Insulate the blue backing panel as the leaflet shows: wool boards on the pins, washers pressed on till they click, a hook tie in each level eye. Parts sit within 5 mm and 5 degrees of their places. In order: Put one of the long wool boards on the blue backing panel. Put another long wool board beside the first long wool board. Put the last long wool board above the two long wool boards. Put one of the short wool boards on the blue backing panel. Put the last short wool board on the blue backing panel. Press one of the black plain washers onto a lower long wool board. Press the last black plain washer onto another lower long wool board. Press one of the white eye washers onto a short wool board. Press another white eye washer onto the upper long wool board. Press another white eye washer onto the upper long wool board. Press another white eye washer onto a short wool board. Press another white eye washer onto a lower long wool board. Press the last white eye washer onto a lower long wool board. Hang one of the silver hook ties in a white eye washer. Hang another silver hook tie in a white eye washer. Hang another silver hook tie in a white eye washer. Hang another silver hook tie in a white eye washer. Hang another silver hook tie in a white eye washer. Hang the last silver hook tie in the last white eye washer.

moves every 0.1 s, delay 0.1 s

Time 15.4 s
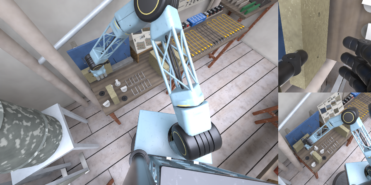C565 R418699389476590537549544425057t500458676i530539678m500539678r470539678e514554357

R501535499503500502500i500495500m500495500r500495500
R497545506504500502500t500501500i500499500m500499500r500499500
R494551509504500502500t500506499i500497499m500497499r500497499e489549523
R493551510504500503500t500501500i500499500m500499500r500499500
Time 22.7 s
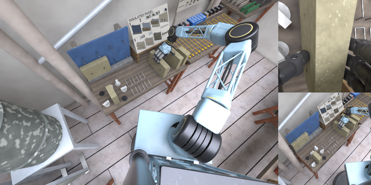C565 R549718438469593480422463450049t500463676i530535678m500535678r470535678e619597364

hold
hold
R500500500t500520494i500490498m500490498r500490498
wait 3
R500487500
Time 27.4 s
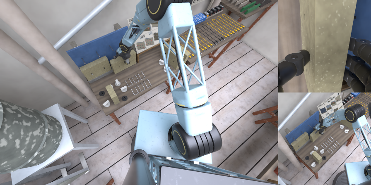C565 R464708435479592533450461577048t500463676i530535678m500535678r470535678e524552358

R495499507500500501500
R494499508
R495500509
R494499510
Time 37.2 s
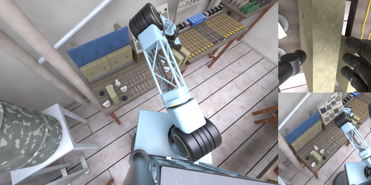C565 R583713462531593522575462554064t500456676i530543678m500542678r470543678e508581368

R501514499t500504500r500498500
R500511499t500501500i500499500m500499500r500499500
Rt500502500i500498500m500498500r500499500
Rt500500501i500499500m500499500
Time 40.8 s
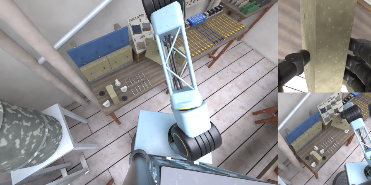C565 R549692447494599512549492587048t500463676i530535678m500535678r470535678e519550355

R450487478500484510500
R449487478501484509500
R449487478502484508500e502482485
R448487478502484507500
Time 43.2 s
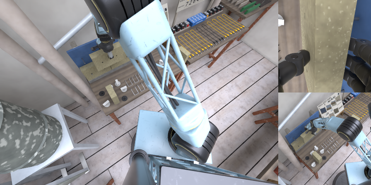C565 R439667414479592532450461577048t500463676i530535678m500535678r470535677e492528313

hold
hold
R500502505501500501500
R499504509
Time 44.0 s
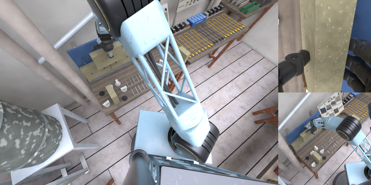C565 R438669418477591534450459577048t500463676i530535678m500535678r470535677e492530316

R495499509
R494500510
R494499511
R494499511
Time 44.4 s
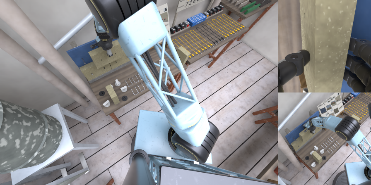C565 R436669422478591534450459577048t500463676i530535678m500535678r470535677e490532317

R493499510
R494500509
R496499506
hold
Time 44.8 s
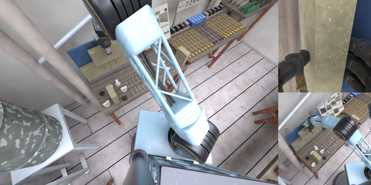C565 R433668426478591534450460577048t500463676i530535678m500535678r470535677e489535319

hold
hold
R500500500t500510497i500495499m500495499r500495499
Rt500500501i500499500m500499500r500499500
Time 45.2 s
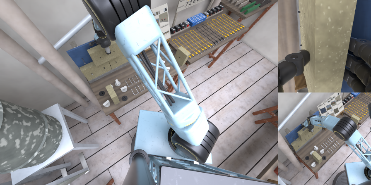C565 R433668427477591534450459577049t500463676i530535678m500535678r470535677e488535320

Rt500499500i500501500m500501500r500501500
hold
Rt500500499i500501500m500501500r500501500
Rt500499500i500502500m500502500r500502500
Rt500498500i500503500m500503500r500503500
Rt500498500
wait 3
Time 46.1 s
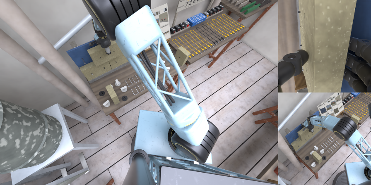C565 R433669426477591534450459577056t500459676i530539678m500538678r470538678e488535320

hold
R500488500r500502500
R500477499
R502472497501500500500m500502500
R505479493501500500500m500501500r500501500
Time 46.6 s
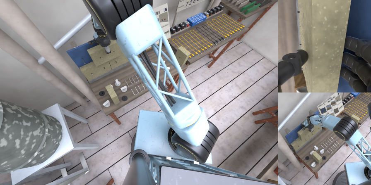C565 R433664426477591534450459576056t500459676i530539678m500539678r470539678e490533318

R510488484502500501500r500499500
R516495474503500502500
R523499462505500503500
R526502458506500504500
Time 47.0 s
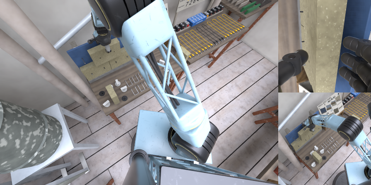C565 R436658420476590537451456575057t500459676i530539678m500540678r470539678e494526312

R523507462506500504500t500499500r500500501
R517513472505500503500
R510522484503500502500
R505531492503500502500
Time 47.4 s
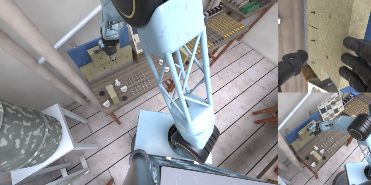C565 R445661406471585545454447571058t500459676i530539678m500540678r470539678e505517307

R501541500503500502500
R498550504504500503500
R495553507504500503500
R495550507504500503500
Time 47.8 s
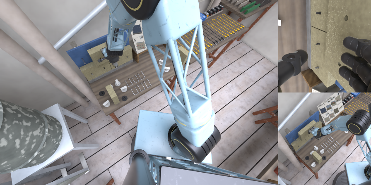C565 R446676405469582549455442568058t500458676i530539678m500540678r470539678e507524321

R494539509503500503500
R492528512503500502500
R490517516
R488509518
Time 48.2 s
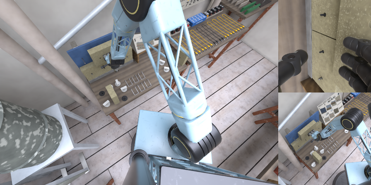C565 R443693409467578552458438566058t500458676i530539678m500540678r470539678e505536335

R490504516
R492502514
R493502511
R493501509
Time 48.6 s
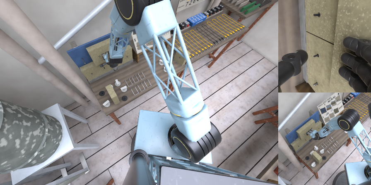C565 R439696415466578553458437565058t500458676i530539678m500539678r470539678e502541338

R496501506r500501499
hold
Rm500501501r500501500
R500500501
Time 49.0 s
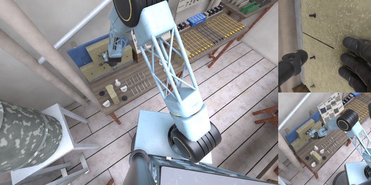C565 R437696418466578553458437565057t500458676i530538678m500538678r470538678e501542339

Ri500502501m500502501
R503497497t500497500i500505501m500505501r500505500
R509493489499500500500i500506500m500506500r500506500
R519489484497501502500i500504500m500504500r500504500
R530487485495503504500i500501499m500501499r500501500
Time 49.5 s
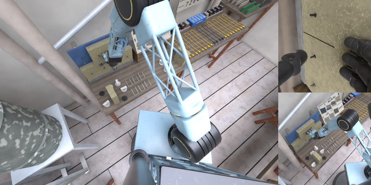C565 R439695416466578553458437565062t500457676i530542679m500542679r470542678e502540338

R538490492493504505500i500499500
R537494498492504505500m500499500e543489510
R535496502491505505500e540493510
R534497504491505505500e543496512
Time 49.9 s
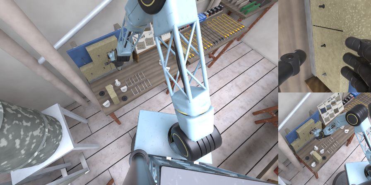C565 R451691412464580549465440572064t500456676i530543678m500543678r470543678e517534341

R536498506491505505500
R537499508491505505500
R537499509491505505500
R539500510491505505500
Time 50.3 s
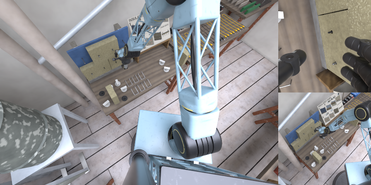C565 R465690414462583542474447581064t500456676i530543678m500543678r470543678e535533346

R542500512491506505500
R545501514490507505500
R549501516489508504500
R553501517488508504500
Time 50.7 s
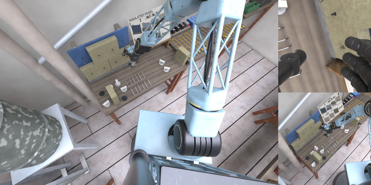C565 R482690418460585535485457589064t500456676i530542678m500543678r470543678e556535350

R554501518488509503500
R555501518489509502500
R553501517490510501500
R554501517490510500500
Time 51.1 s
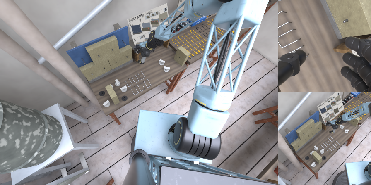C565 R503691425460588526498471596064t500456676i530542678m500543678r470543678e574538351

R554501518491511498500
R554501518492511497500
R553500517493512496500
R554500517494513495500
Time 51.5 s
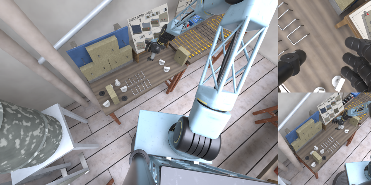C565 R525691432465592520512483598064t500456676i530542678m500543678r470543678e580539351

R553501517495513494500
R552501517496513492500
R553501517497514491500
R552501516498515491500
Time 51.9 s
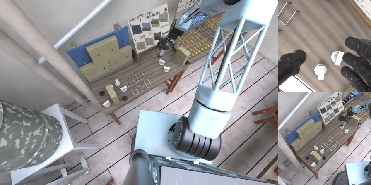C565 R548692439475595518529489595064t500456676i530542678m500543678r470543678e578539351

R552501517498515490500
R553502517499516490500
R552501517501516489500
R551502516502516488500
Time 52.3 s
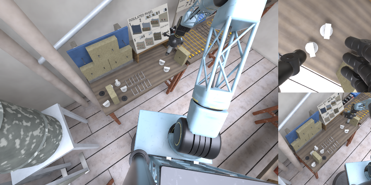C565 R569692446490598519547488587064t500456676i530542678m500543678r470543678e572541353

R550502516502516488500
R548504516503517488500
R548506516504517488500
R546507515504516488500
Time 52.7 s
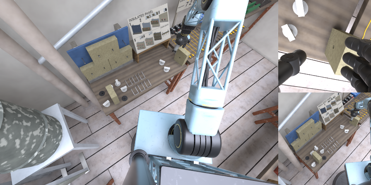C565 R591693452509597521563478574064t500456676i530542678m500543678r470543678e564545358

R544511514504515488500
R536514513504512490500
R524516509503507494500
R513513505502503496500
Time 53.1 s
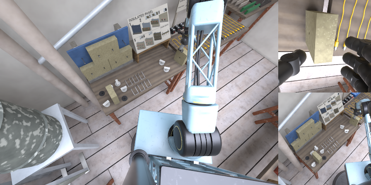C565 R609697458527594522573466559064t500456676i530542678m500543678r470543678e555554365

R506508501
R500502500501500499500
hold
R500500500
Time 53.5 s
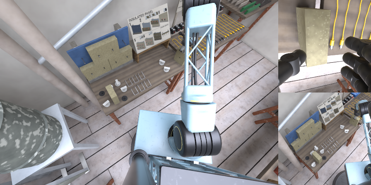C565 R612701459530593522574462556064t500456676i530542678m500543678r470543678e553558367

R500502500
R499513500
R499526499
R499534499
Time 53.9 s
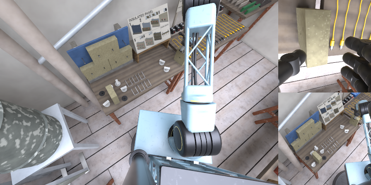C565 R612702459530593523574462556064t500456676i530542678m500543678r470543678e553559368

R499532499t500501500i500498500m500498500r500499500
R499526499i500499500m500499500
R500520499t500508499i500496499m500496499r500496499
R500511500t500502500i500498500m500498500r500497500
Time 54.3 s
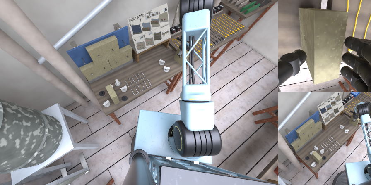C565 R612715459530593522574462556063t500456676i530542678m500542678r470543678e553567372

Rt500506500i500496500m500496500r500497500
Rt500498500i500500501m500500501r500500501
Rt500501500i500499500m500499500r500499500
Rt500503500i500496500m500496500r500496500
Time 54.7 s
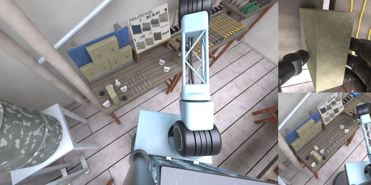C565 R612718459530593523574462556056t500460676i530539678m500539679r470540678e553569373

R501500500i500495500m500494500r500495500
Rt500504500i500495500r500495500
Rt500499500i500499500m500499500r500495500
Rt500503499i500498499m500498499r500499499
Rt500511498i500495499m500494498r500496499
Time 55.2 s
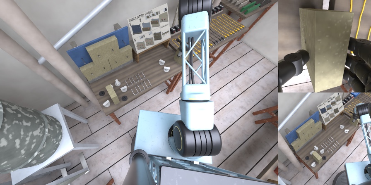C565 R612718459530593523574462556052t500461676i530536678m500536679r470535678e554569373

Rt500519496i500491498m500491498r500493499
Rt500521495i500490498m500490498r500491498
Ri500489498m500489498r500490498
R501500501
hold
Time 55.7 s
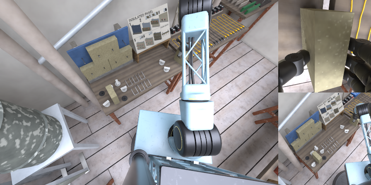C565 R612718459530593523574462556048t500463676i530535678m500535678r470535678e554569373

Rm500489498
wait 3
R500488500
R499475500
R493467498501499499500
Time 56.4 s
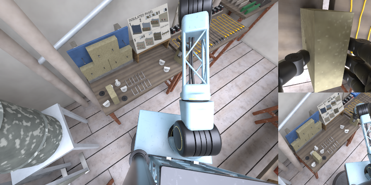C565 R612717459530593522574463556048t500463676i530534678m500534678r470535678e554568373

R485468494501497498500
R470472489501495496500
R460474484501493495500
R451478480501492494500
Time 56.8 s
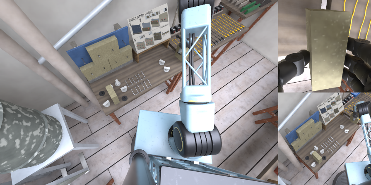C565 R606704457531591525571460558046t500464675i530533678m500533678r470534678e547558367

R449482480501491493500
R448487480501491493500
R450490481501492494500
R451491480500492494500
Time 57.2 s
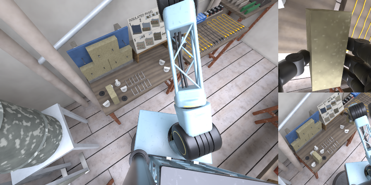C565 R586697449536588531559453565046t500464675i530533678m500533678r470534678e526550358

R450492480500492494500
R447492480500491493500
R447492479500491494500t500519495i500490498m500489498r500490498
R447492479499491494500
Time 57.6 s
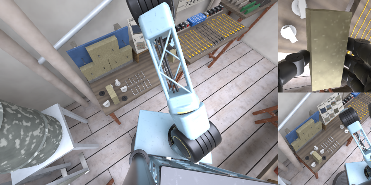C565 R566693441538585537547448571046t500464675i530533678m500533678r470534678e504548347

R447491479499491494500
R446492479499491495500e458499463
R446492479499491495500e465497463
R448491480498491496500e469497463
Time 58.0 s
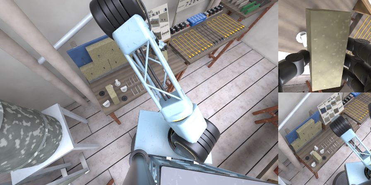C565 R544690432539582541533445577046t500464675i530533678m500533678r470534678e486547332

R447492479497490496500e472497463
R447491479497490497500e477495464
R447491479497490497500e482493466
R448491479497490498500
